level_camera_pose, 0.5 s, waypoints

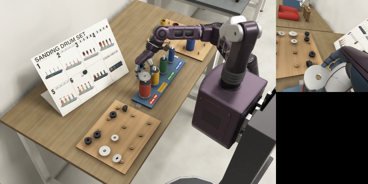R 25 961 962, 10 93 -36, -94 -3 -33, 33, tips 12 8 104, 12 71 105, 5 37 53, -9 36 47, -18 35 43. Base. Camera 1107, 0 74 67, 100 0 0
R506740490510593464406497467033t500500500i500500500m500500500r500500500l500500500 B500500500

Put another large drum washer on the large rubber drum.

R507742492510593464406498467018t500511499i501489499r501498501 B500501500
